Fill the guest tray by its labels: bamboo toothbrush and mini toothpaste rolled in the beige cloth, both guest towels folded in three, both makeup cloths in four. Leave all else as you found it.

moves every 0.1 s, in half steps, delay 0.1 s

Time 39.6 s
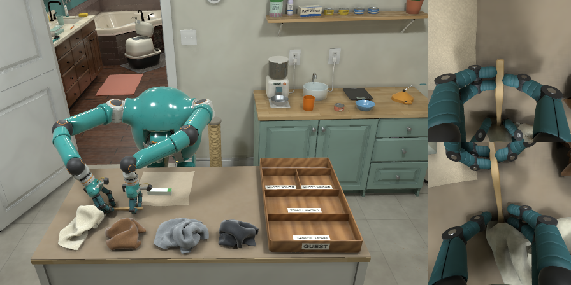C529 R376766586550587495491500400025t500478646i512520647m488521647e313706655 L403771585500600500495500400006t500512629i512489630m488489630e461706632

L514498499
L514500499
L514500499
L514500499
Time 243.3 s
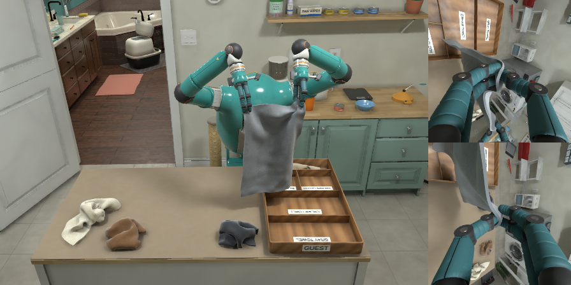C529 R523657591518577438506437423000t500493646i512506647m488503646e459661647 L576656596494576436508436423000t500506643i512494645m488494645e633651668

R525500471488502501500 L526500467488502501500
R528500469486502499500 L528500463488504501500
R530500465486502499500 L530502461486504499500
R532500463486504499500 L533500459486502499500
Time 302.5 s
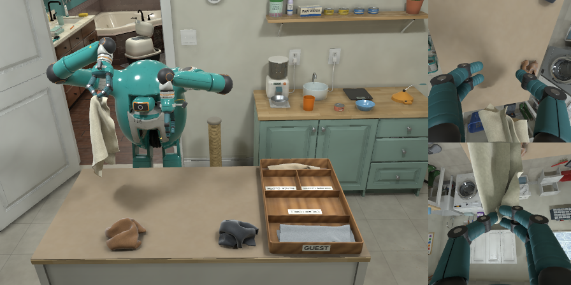C529 R377646610493565424600500491000t500490643i512507645m488507645e316642669 L442693617499597474501474403052t500535646i512466646m488466646e501661672

hold
hold
hold
hold
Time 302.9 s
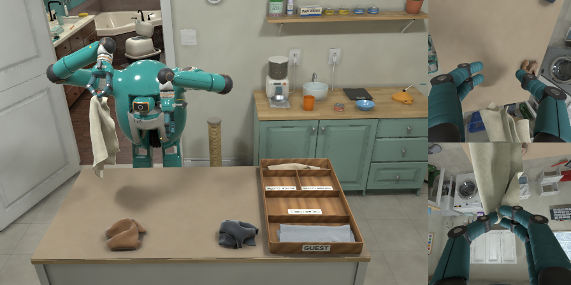C529 R377646610493565424600500491000t500490643i512507645m488507645e316642669 L442693617499597474501474403052t500535646i512466646m488466646e501661672

hold
hold
hold
hold
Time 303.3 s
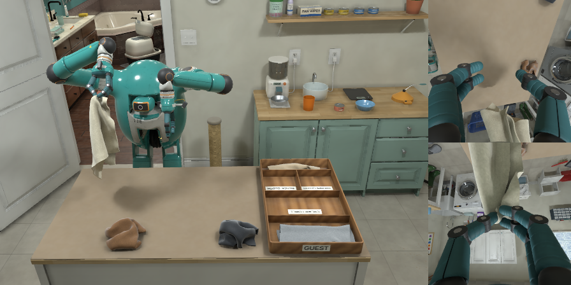C529 R377646610493565424600500491000t500490643i512507645m488507645e316642669 L442693617499597474501474403052t500535646i512466646m488466646e501661672

hold
hold
hold
hold
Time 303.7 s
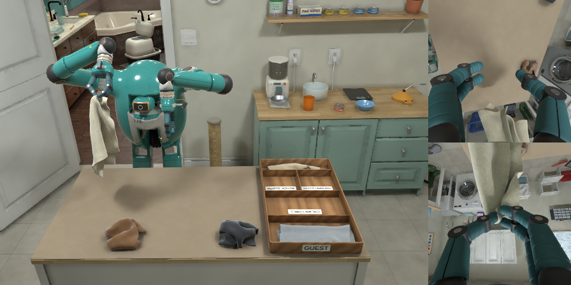C529 R377646610493565424600500491000t500490643i512507645m488507645e316642669 L442693617499597474501474403052t500535646i512466646m488466646e501661672

hold
hold
hold
hold
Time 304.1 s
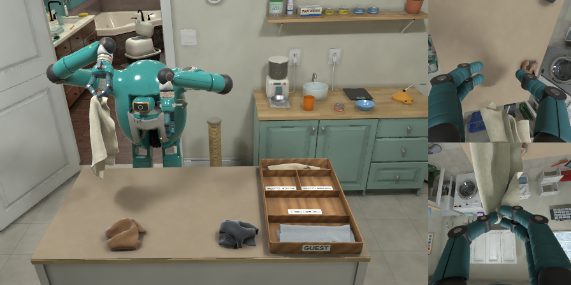C529 R377646610493565424600500491000t500490643i512507645m488507645e316642669 L442693617499597474501474403052t500535646i512466646m488466646e501661672

hold
hold
hold
hold
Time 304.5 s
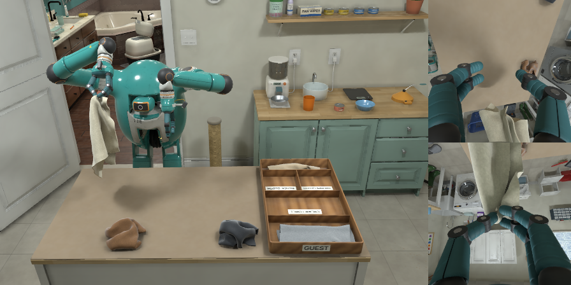C529 R377646610493565424600500491000t500490643i512507645m488507645e316642669 L442693617499597474501474403052t500535646i512466646m488466646e501661672

hold
hold
hold
hold
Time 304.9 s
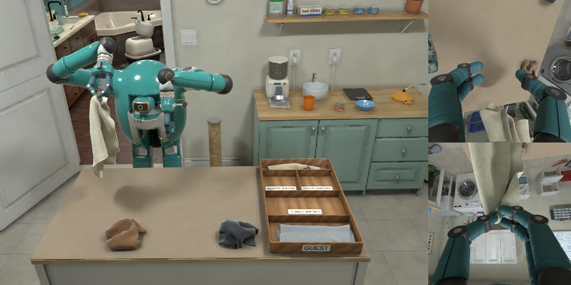C529 R377646610493565424600500491000t500490643i512507645m488507645e316642669 L442693617499597474501474403052t500535646i512466646m488466646e501661672

hold
hold
hold
hold
hold
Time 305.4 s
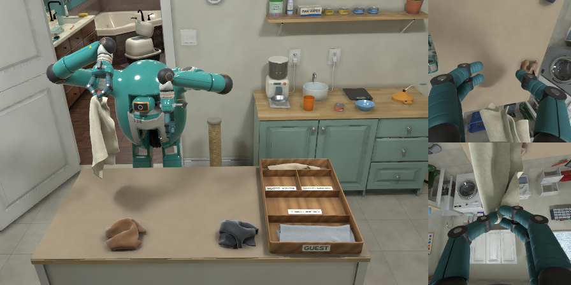C529 R377646610493565424600500491000t500490643i512507645m488507645e316642669 L442693617499597474501474403052t500535646i512466646m488466646e501661672

hold
hold
hold
hold
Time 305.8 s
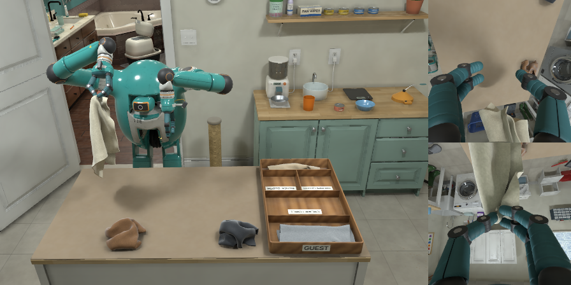C529 R377646610493565424600500491000t500490643i512507645m488507645e316642669 L442693617499597474501474403052t500535646i512466646m488466646e501661672

hold
hold
hold
hold
